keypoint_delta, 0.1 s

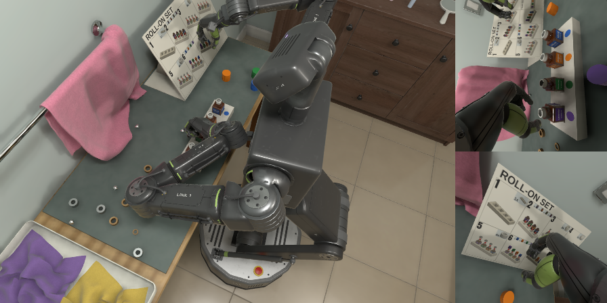R -19 854 953, 0 100 -1, -77 1 64, 33, tips 15 23 124, 23 71 125, 6 71 125, -10 41 66, -21 39 60. L -62 931 564, -53 83 -14, 34 6 -94, 21, tips 15 -21 124, 15 -72 126, 6 -43 74, -10 -40 66, -21 -39 60. Base. Camera 1836, 5 87 49, 100 -6 0

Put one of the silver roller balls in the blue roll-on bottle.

R500500500504500497497500503t500500500i500500500m500500501r500500500l500499500 L499499500499500505503501497t500500500i500501500m500500500r500500500l500500500 B500500500
